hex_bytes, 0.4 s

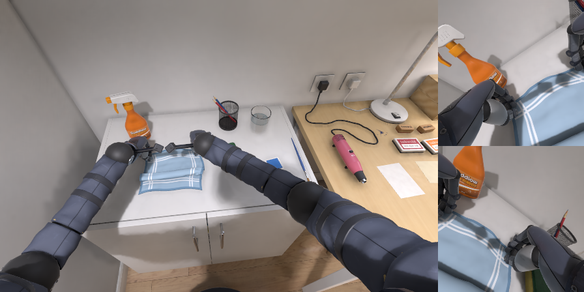R -89 668 522, -10 99 10, -17 -11 98, 2, tips 15 39 124, 21 56 126, 4 56 126, -12 56 122, -28 58 109. L -266 668 497, 6 99 13, 17 12 -98, 3, tips 15 -38 125, 21 -55 126, 4 -56 126, -12 -56 122, -28 -58 109. Camera 1444, 0 77 63, 100 0 0

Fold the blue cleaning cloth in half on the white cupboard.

7EE94A8147A880B7F7F938008008008008008008008008008008008008008008008066BA81E8558067FCF7780080080080080080080080C7F6800800800800800800
